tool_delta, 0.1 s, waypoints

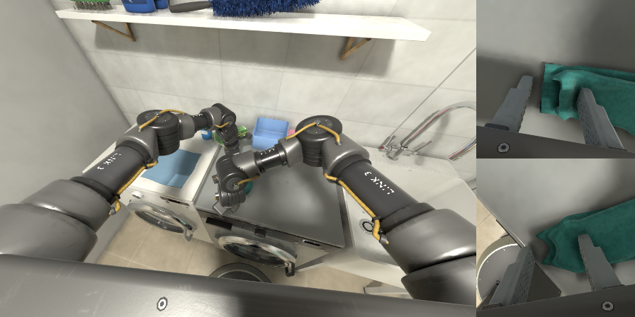R -51 627 272, -15 96 22, 67 -7 74, 48. L 9 628 502, 27 96 -3, 17 -7 -98, 48. Base. Head 5 50. Camera 948, 0 77 64, 100 0 0

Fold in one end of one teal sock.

R500499500 L499499500501500500500 B500500500 E498500
